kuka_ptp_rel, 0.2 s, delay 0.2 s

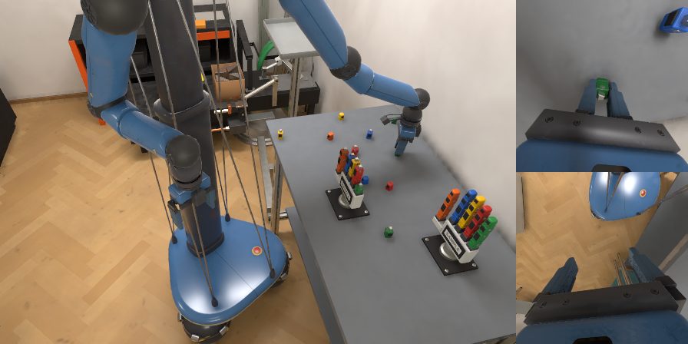R joints -5 -37 138 0 -101 5, 209 -206 989, 0 0 -100, 0 100 0, 94. L joints 53 30 38 0 -68 -20, 378 608 831, 0 0 -100, -54 84 0, 23. Torso joints 839. Base. Camera 762 -500 1770, -50 48 -72, 68 73 1

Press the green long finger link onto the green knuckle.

R: PTP_REL {A1 0.53, A2 -0.17, A3 0.05, A4 0.06, A5 0.17, A6 -0.52}
L: PTP_REL {A1 -0.60, A2 -3.99, A3 10.11, A4 0.00, A5 -6.07, A6 3.35}
L: GRIP(0.0)
